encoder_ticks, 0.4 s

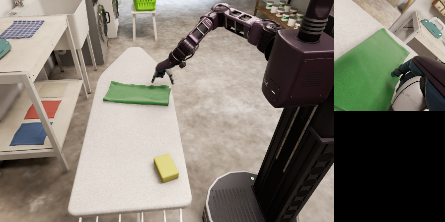R joints 96 72 -111 121 -135 62 -103, 478 -283 948, 3 0 -100, 98 -21 3, 58, tips 12 -8 104, 13 87 104, 5 37 62, -9 34 55, -18 33 50. Torso joints 677. Camera 544 667 1564, -7 -77 -64, -100 9 0
3141,2865,784,3430,510,2753,872,58,12,-8,104,13,87,104,5,37,62,-9,34,55,-18,33,50,677

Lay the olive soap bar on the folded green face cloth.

3140,2692,794,3466,504,2832,984,61,12,-11,103,12,89,104,5,37,63,-9,34,55,-18,33,49,673
